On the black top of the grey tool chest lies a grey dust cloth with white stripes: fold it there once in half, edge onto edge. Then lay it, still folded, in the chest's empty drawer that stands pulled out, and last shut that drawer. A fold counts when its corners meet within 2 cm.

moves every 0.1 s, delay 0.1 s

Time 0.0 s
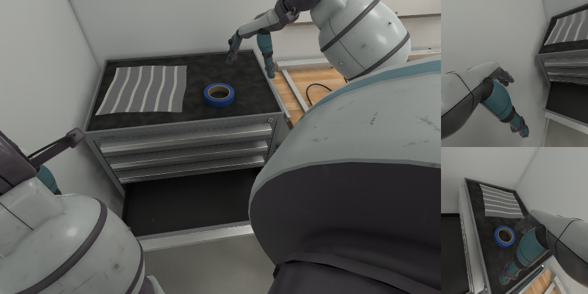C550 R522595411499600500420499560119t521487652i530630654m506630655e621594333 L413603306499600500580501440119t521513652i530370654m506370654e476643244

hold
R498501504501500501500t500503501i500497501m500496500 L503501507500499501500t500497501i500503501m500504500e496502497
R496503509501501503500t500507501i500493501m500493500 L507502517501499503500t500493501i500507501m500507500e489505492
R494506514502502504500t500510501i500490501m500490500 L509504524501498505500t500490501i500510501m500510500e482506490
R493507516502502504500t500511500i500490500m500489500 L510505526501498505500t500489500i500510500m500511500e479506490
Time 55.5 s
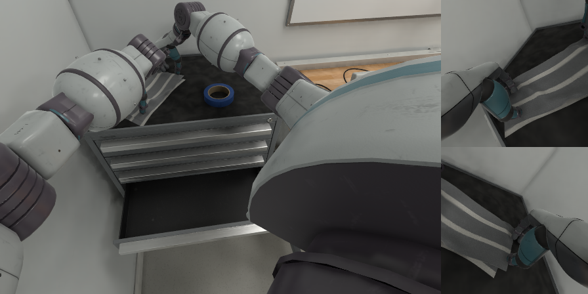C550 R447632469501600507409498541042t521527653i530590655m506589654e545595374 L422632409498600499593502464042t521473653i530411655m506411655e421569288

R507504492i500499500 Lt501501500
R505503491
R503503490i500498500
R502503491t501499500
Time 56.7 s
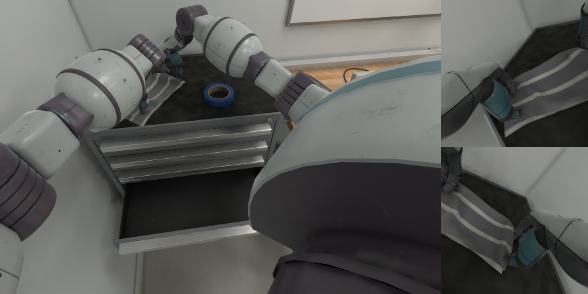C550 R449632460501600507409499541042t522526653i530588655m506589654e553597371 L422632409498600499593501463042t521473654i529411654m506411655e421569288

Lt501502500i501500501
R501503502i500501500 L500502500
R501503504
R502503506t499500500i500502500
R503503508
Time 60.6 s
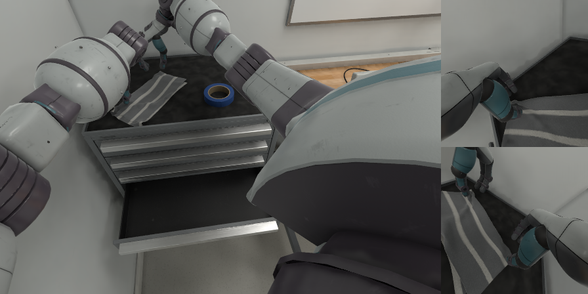C550 R432624463499600500401499490043t521526653i530589655m506589654e520583378 L409624410499600510600502493042t521473653i529410654m506411655e420566288

R501502500
L500501500
hold
hold
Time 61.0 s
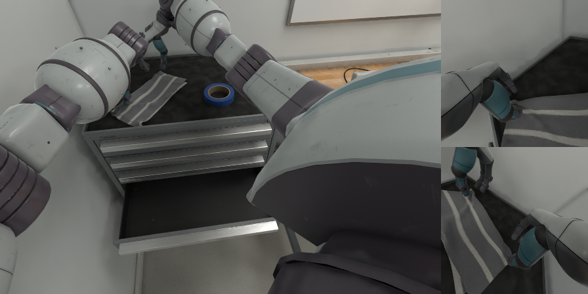C550 R432624463499600500401499490043t521526653i530589655m506589654e520583378 L409625409499600510600502493042t521473653i529410654m506411655e420566288

hold
R499506500499492500500 L495505499e498499499
R497511500499484500500 L491509498501499501500e496501498
R495514500500483500500 L488513498
R495516499500486499500 L490516499501499500500
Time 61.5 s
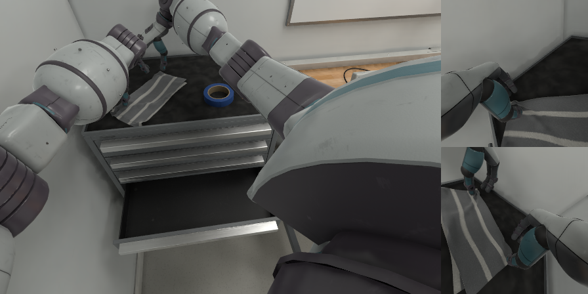C550 R432627463498600500402498479043t521526653i530589655m506589654e514579378 L407626409498599510600502493042t521473653i529410654m506411655e419566287

R498514500500491499500 L494515499
R500511500500495499500 L498512499
R501509499 L500509499
R500509499t500502500i500498500m500498500 L500509499t500499500m500502500
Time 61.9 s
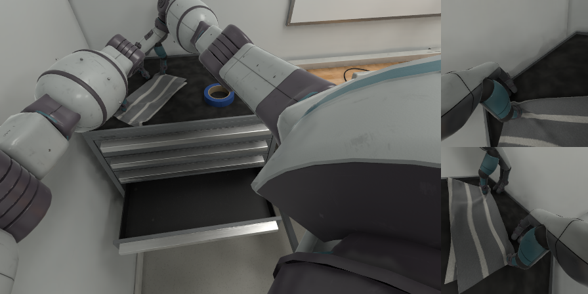C550 R431632463499600499406499465043t521526653i530589655m506589654e504571378 L404632409498599511600502494042t521473653i529410654m506411654e420569287

R500509501500500500500m500499500 Lt499498500i500503500m500503500
Rt503510499i500493499m500497499 Lt499494499m500502500
R500509502t503518496i500488497m500495498 L498509502t500484497i500509499m500505499
Rt503522495i500486496m500493498 Lt501474494i500514497m500509498
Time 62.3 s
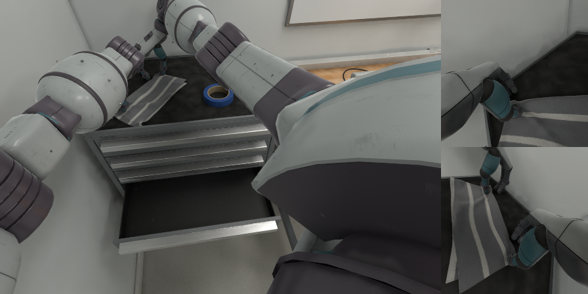C550 R430632463499600500407499464040t520527653i530588655m506588654e502571379 L404632410498599511600502494039t523472653i529413654m506412654e420570288

R499508502t502514497i500491498m500495499 Li500513497
Rt500489504i500506503m500502502 Lt500490498i500507499m500507500
R500506502t499486504i500509503 Lt499504502i500499501
Rt500495502i500504501m500501501 Lt499505502i500499501m500504502
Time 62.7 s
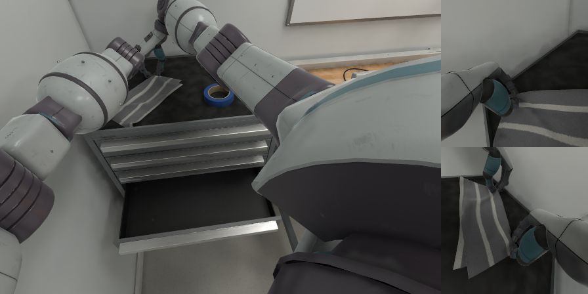C550 R431633463499600500407499464012t522546649i530575652m506581652e503571379 L403633409497599511600503494005t524448648i529426651m506418651e420570287

Rt501509498i500494499m500495499 L503506502501499500500t499502501i500501500m500504501
Rt502519495i500487497m500492498 Lt500497500i500503500m500505501
R500508501499500501500t503527490i500481494m500489497 L502507503t500492498i500506499m500507500
Rt503523491i500483494m500490497 L502507503500500499500t501489496i500508498m500507500
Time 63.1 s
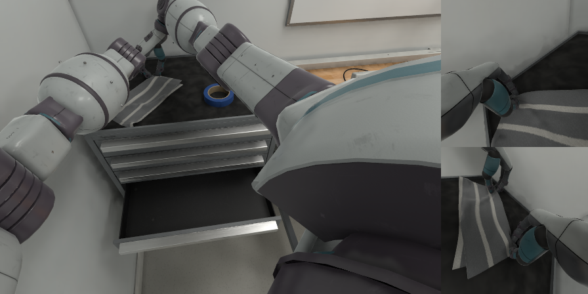C550 R430633463499600500407499464008t522548649i530575652m506579653e503571379 L403633409496599511600505495006t523451649i529426652m506421652e420570288

Rm500492498 L502507503500500500500t502484494i500512496m500508499
R501507502t502519492i499485495 Lt502482492i500514495m500507499
R501507501499500500500t502520491i499483494m500496499 L502506502t503479491i500517494m500507499
Rt502521491i499481494 L501506502500500500500t503479491i499518493m500506499
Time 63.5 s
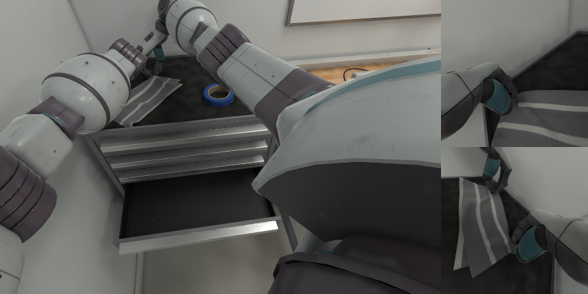C550 R430633463497600499407497464000t523555648i530572652m506569650e503571379 L403633409495599511600505495000t523446648i530427653m506429651e421570288

R500508501500500501500t503522490i499480493m500496500 Lt503478490i499520493m500506499
Rt503523489i499479492 L501507502500500501500t503477489i499521492m501506498
R501509501500501501500t503524489i499479492m501496499 Lm501507498
Rt504525489m501496499 L501507502500500501500t503476489i500522491
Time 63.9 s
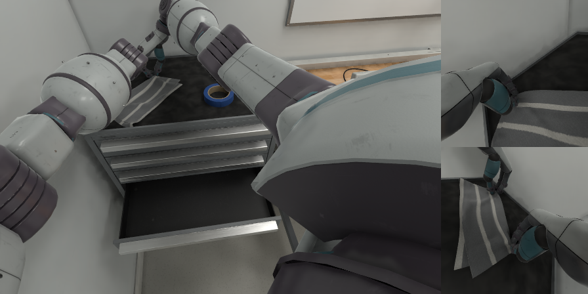C550 R430633463496600499407495464000t522554649i529571653m506567651e504572379 L403633410494599511600506494000t522446649i529427653m506432651e421570288

Ri500478491 L501507502
R499508503t504526488m500495498 L501506502m500507498
R499503503i501477491 L500501502t503475488
R499497503500501500500t505526487m500495498 L500496502
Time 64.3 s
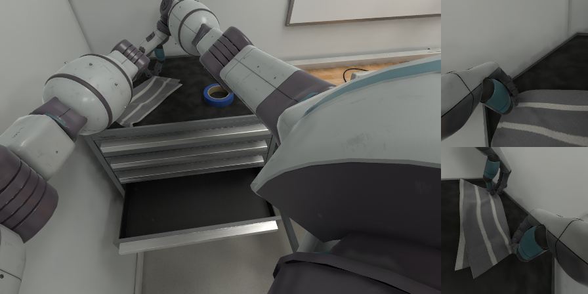C550 R431633463495600498407495464000t521554650i527572653m506566651e505573379 L404633410493599511600508494000t523446649i530427653m506432651e421570288

R499491503500506500500t505527487i502476490 L500489502500501500500i499523491m500507497
R500485501500512500500i501476490m500494498 L500483501500504500500
R501480498500516500500 L501480499500507500500t502474488e485489494
R501480498500517500500t506528487 L500480498500508499500t502476490i496521492e483489493
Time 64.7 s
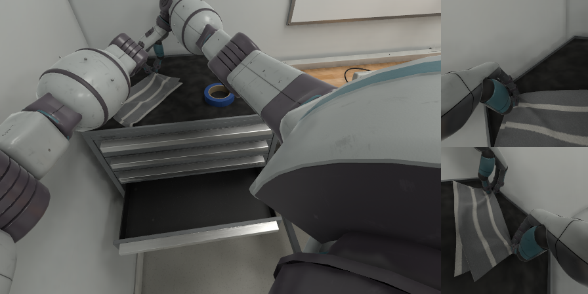C550 R431629462495600499404495472000t520554650i525571654m506565651e512578377 L404628409493599511599508492000t523446649i533428654m506434652e419568286

R500488499500511501500i502475489m501494497 L500488499500505499500t502482493i496516494m501504499
Rt505529486 Lt502483493m501505499
Ri501474489 Lt502485494i498516494m501505499
L500502501t501492497i498511496m500503499
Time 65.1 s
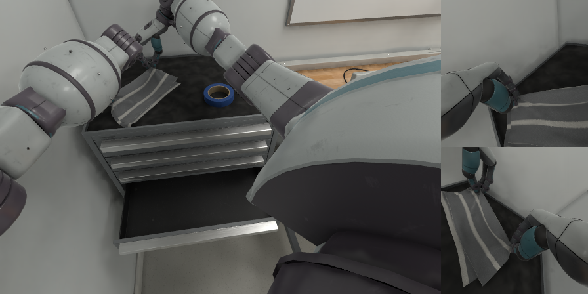C550 R431623462495600500401495488000t522555650i529572654m506565652e519583378 L404622409494599512599507485000t522445650i531428654m506433653e414565285

Lt501491497
Rm500494497 Li499511496
hold
Rt504528486
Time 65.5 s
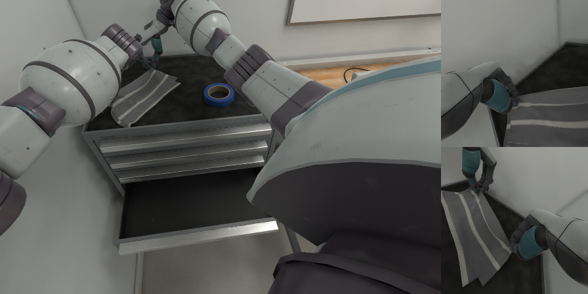C550 R431623462494600499401494488000t522555650i531571655m506565652e519583378 L404622409494599512599507485000t521446651i530428654m506433653e414565285

Rm501494497
Rt504528486
hold
hold
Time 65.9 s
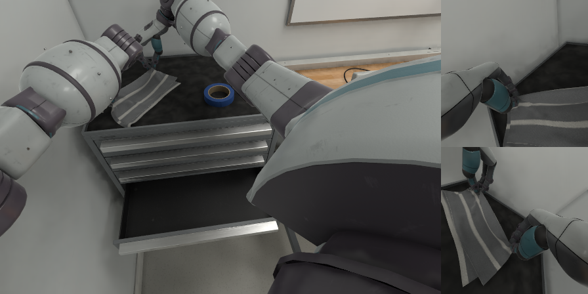C550 R431623462494600499401494488000t522556650i531571655m506564651e520583377 L404623409495599512599507485000t521446651i530428654m506433653e414565284

hold
Ri498474488
hold
hold
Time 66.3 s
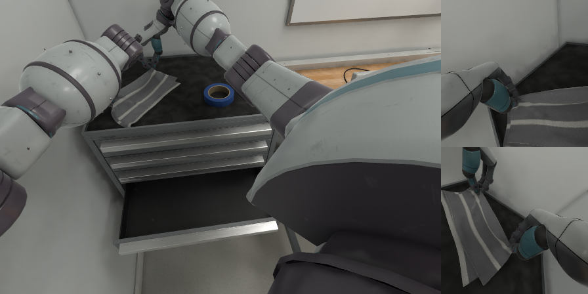C550 R431623462494600499401494488000t522556650i531571655m506565652e519583378 L404623409495599512599507485000t521446651i530428654m506433653e414565284

Rm500493497
hold
R500496500500503500500 L501497501499501500500
R502486502500508500500 L504488502498504500500
R505476504500513500500 L507478504497507500500
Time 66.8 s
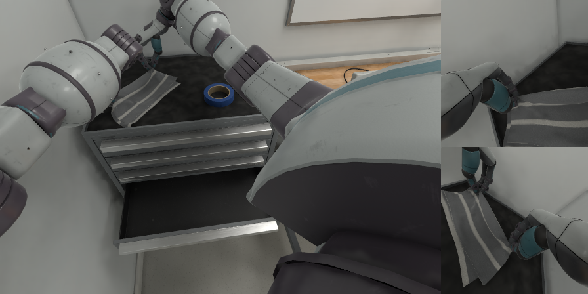C550 R431623462494600499401494489000t522558650i533570655m505564652e520583378 L404622409495599511598507484000t521446651i530428654m506433653e414565285

R508469504500516500500e524499503 L509470504496508499500
R508467503500517500500 L511468504495508499500
R509468504500517500500 L511467503495508500500e501477505
R508469504500516499500 L510469503496507500500e499471504
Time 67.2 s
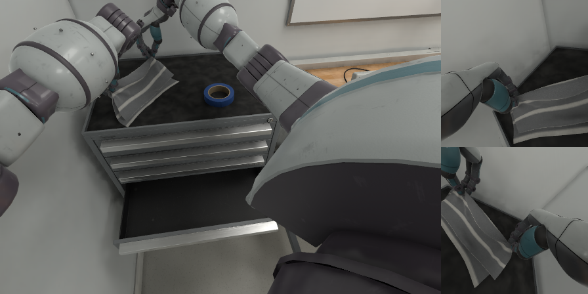C550 R433610464495600500401495511000t522558650i533570655m505564652e529583379 L408611411496600506596505473000t521446651i530428654m506433653e414558286

R508469504500515499500 L509469503497507500500t502489496i500512496e499470503
R507469503500513499500 L508470502497506500500t502485494i500515495m501505498e501476503
R506475501500511500500 L508475501497505500500t502490496i500512496m501503499e502484502
R504484500500508500500 L506484501498503499500e502491502
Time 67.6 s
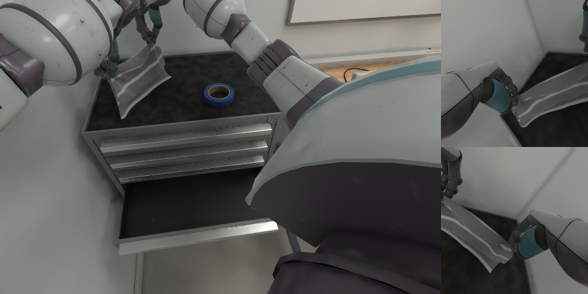C550 R437597465496600501406496532000t522558650i533570655m505564652e535581380 L412597411496600502593505463000t522446651i530429654m506433653e414547287

R503492501 L503491501
R500498501 L500498501
hold
hold
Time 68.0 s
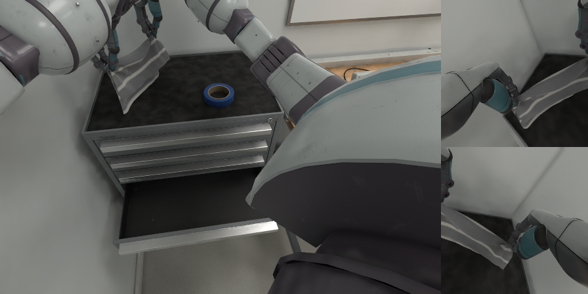C550 R438593465496600501408496539000t522558650i533570655m505564652e536580380 L414593411497600500592503461000t522447651i531429655m506433653e415544288

hold
hold
R500499499 L500500499
hold
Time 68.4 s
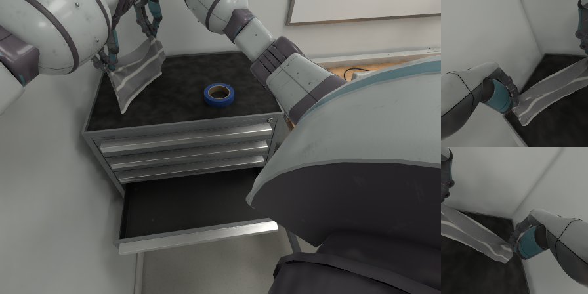C550 R438593465496600501408496539000t522558650i533570655m505564652e536580380 L414593412497600500592503461000t522447651i531429655m506433653e415544288

hold
hold
L501499500
hold
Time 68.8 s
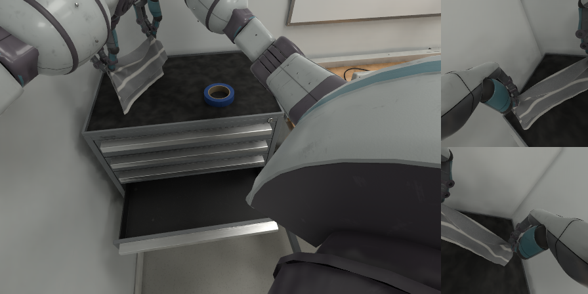C550 R438592465496600501408496539000t522558650i533570655m505564652e536579380 L414593411497600500592503461000t522447651i531429655m506433653e414544288

L500500500
hold
hold
hold
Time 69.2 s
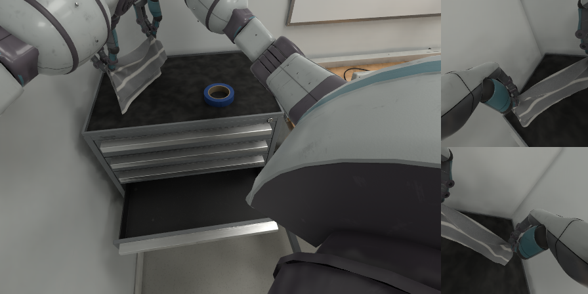C550 R438592465496600501408496539000t522558650i533570655m505564652e536579380 L414593411497600500592503461000t522447651i531429655m506433653e414544288

hold
hold
hold
hold
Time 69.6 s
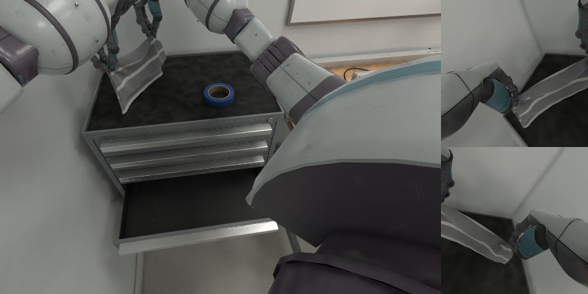C550 R438592465496600501408496539000t522558650i533570655m505564652e536579380 L414593411497600500592503461000t522447651i531429655m506433653e414544288

hold
hold
hold
hold
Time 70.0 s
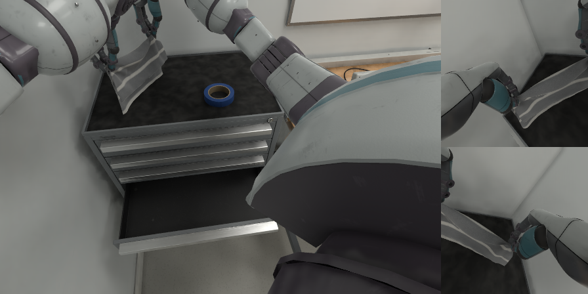C550 R438592465496600501408496539000t522558650i533570655m505564652e536579380 L414593411497600500592503461000t522447651i531429655m506433653e414544288

hold
hold
hold
R504499498500502500500 L500499501500501501500
R508498496500504500500 L499498501
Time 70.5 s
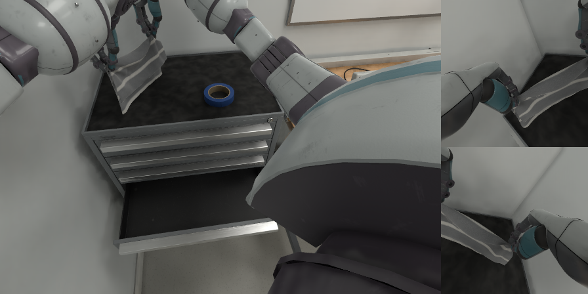C550 R438592465496600501408496539000t522558650i533570655m505564652e536579380 L414593411497600500592503461000t522447651i531429655m506433653e414544288

R512497494501505500500 L499497500499501500500
R515497492501506500500 L499497500499501500500
R518496490500507501500 L499496500
R520497487500508501500 L499496500499501501500
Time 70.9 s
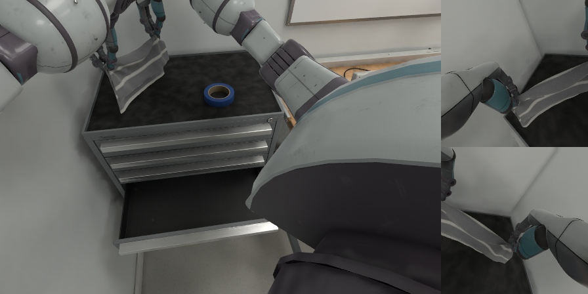C550 R443591463497600503411496545000t522558650i533570655m505564652e543581379 L413592412496600499591503459000t522447651i531429655m506433653e415544288

R524496482500510501500 L498496500498502501500
R526496477500512501500 L499496500498502501500
R529496471500514501500 L500496499498502501500
R530496466500516501500 L500497498498503501500
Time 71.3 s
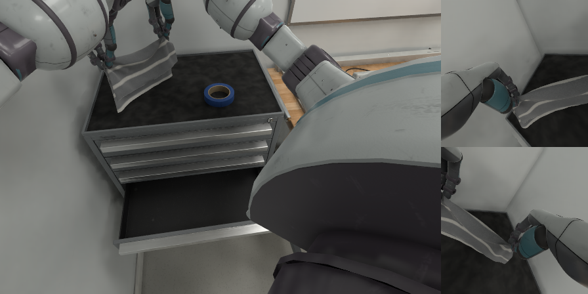C550 R452590455495600504419494558000t522558650i533570655m505564652e559583376 L413590411495600497590503457000t522447651i531429655m506433653e415542288

R529497460500517501500 L500498497498503501500
R527498455500518500500 L501499497497503501500
R524500452500518500500i495474489 L502500497497503502500
R522501451501518500500 L503501496497502502500
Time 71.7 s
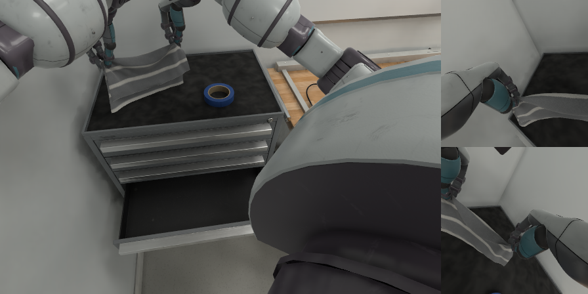C550 R464589439495600506435492576000t522559649i534570655m505564652e580581371 L413589410493600494589503454000t522447651i531429655m506433653e415542288

R517502452500517500500t505525487m501493496 L503502495497502501500
R513502455500517500500t505525487i496474488m501492496 L503502495497502501500
R509503459500515500500 L502503496497502501500
R506504463500513499500 L503503497498501501500
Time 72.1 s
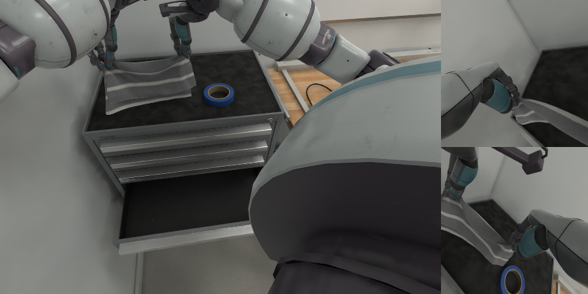C550 R471589419495599509457490590000t521560649i532569655m505564652e591580366 L414590408490599490587503451000t522447651i531429655m506433653e414541288

R504503470499511499500 L503503497498501501500
R503502475499509499500 L503502497498501501500
R502502479499508499500 L502502497498501501500
R501502483500507499500
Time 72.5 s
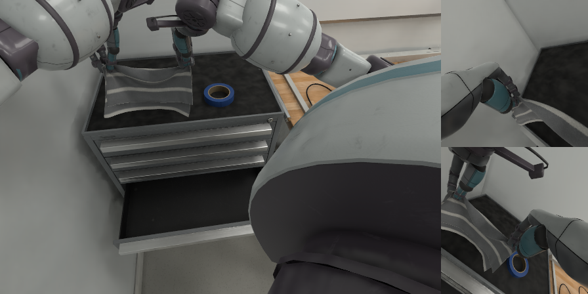C550 R474590405496599510472489595000t521563648i534565654m505564652e590583365 L415591407489599487586503449000t522447651i531429655m506433653e415542288

R500501490 L500501499
hold
R500501500
L501500500
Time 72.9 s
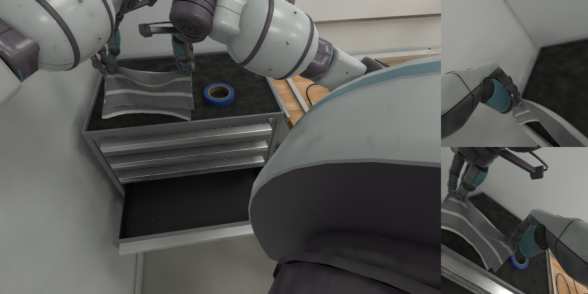C550 R474591400497599511478489597000t521563648i534565654m505564652e589584366 L415591406488598486586503449000t522447651i531429655m506433653e415542288

hold
hold
hold
hold
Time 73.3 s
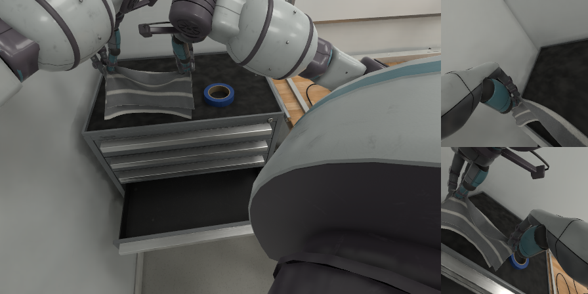C550 R474591400498599510478489597000t521563648i534565654m505564652e588584366 L415591406488598486586503449000t522447651i531429655m506433653e415542288

hold
hold
hold
hold
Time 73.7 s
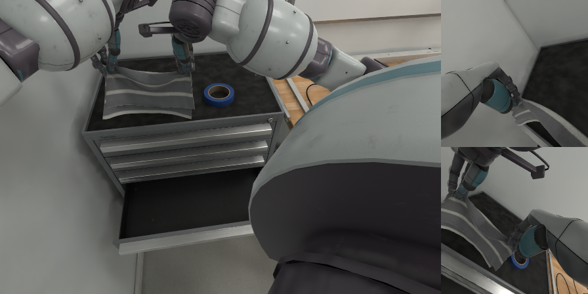C550 R474591400498599510478489597000t521563648i534565654m505564652e588584366 L415591406488598486586503449000t522447651i531429655m506433653e415542288

hold
hold
hold
hold
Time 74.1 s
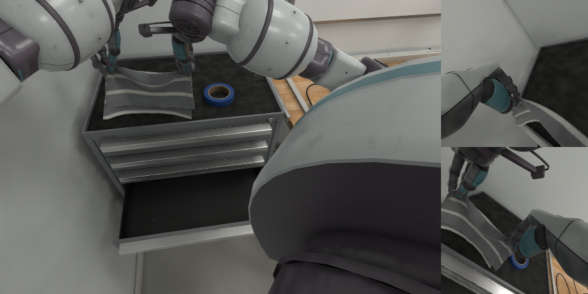C550 R474591400498599510478489597000t521563648i534565654m505564652e588584366 L415591406488598486586503449000t522447651i531429655m506433653e415542288

hold
hold
hold
hold
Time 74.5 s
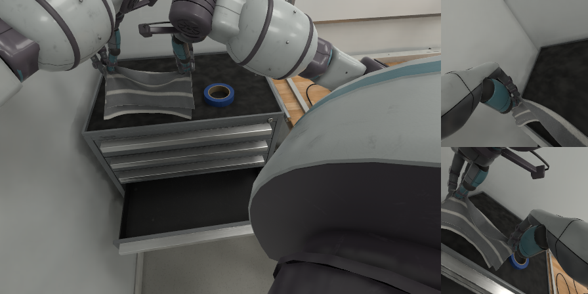C550 R474591400498599510478489597000t521563648i534565654m505564652e588584366 L415591406488598486586503449000t522447651i531429655m506433653e415542288

R499501503 L499502502
R499503506 L499504505501501500500
R499507509 L499507508502501499500
R498511510 L497510509502500499500
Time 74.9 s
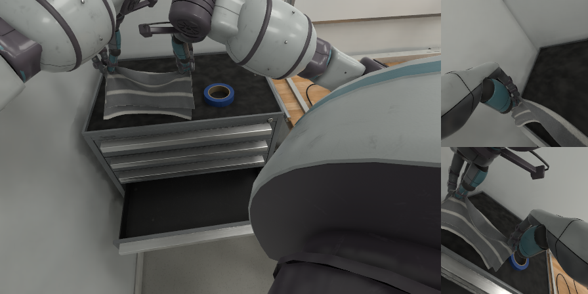C550 R474592402498599510478490597000t521563648i534565654m505564652e588584366 L415592408488598487585503448000t522447651i531429655m506433653e415542288

R496515508 L496514508502500499500
R494517504 L494516507
R492518500 L493518504e501506500
R492518497 L492518502501500500500
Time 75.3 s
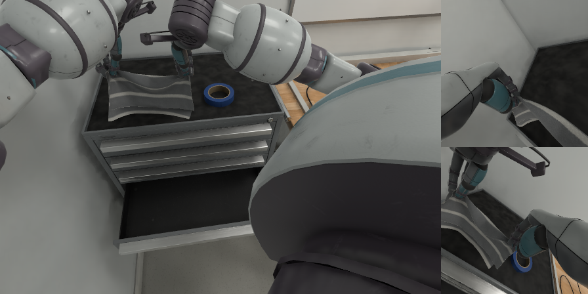C550 R472598405498599510478490597000t521563648i534565654m505564652e588586365 L413598411490599489585503448000t522447651i531429655m506433653e417546289

R492516496 L492516500
R493514497 L493513499
R495509499 L495508499
R497505499 L497505499
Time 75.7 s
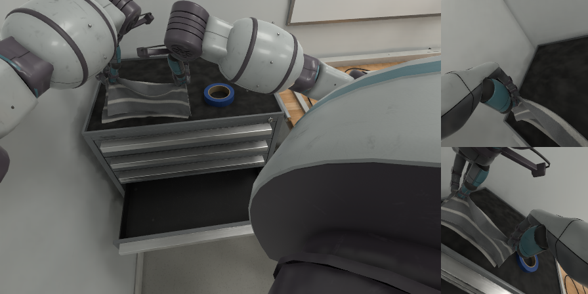C550 R469604403498599510478490597000t521563648i534565654m505564652e586591364 L410604411490599490585504448000t522447651i531429655m506433653e417548289

R499502500
L500501500
R500500500
hold
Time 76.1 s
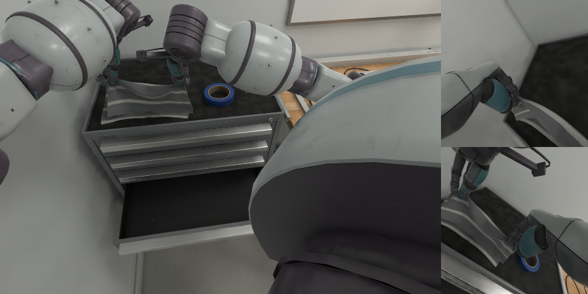C550 R468605403497599510478489597000t521563648i534565654m505564652e585591364 L410605411490599490585504448000t522447651i531429655m506433653e416549289

hold
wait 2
R498497498 L498498500499501500500
R495494496 L496496500498503501500
R491494491 L492496499497504502500
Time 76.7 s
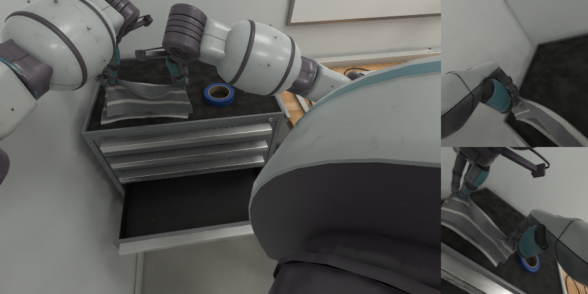C550 R467604403497599510478489597000t521563648i534565654m505564652e584592364 L409605411489599489585503447000t522447651i531429655m506433653e416549288

R488497486 L490497499496505503500
R487498485 L490498499496505502500
R488499486 L492499499497504502500
R492501490 L494500499
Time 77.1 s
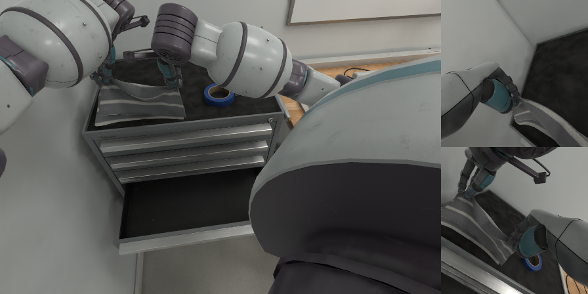C550 R463603398497599510478489597000t521563648i534565654m505564652e579594365 L405604410485598484581503441000t522447651i531429655m506433653e417548289

R496501495 L497501500500502501500
Re499498501
hold
hold
